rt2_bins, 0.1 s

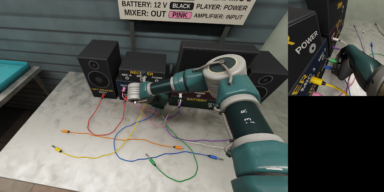R 597 -116 96, 51 -11 -85, -22 -98 0, 2, tips 18 34 106, 18 57 107, 7 45 62, -10 43 56, -22 42 51. Base. Camera 133 -6 651, 67 -3 -74, -5 -100 0

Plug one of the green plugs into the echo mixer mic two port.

0 128 128 128 128 128 128 255 128 128 128 128 128 128 128 128 128 128 128 128 128 128 128 128 128 128
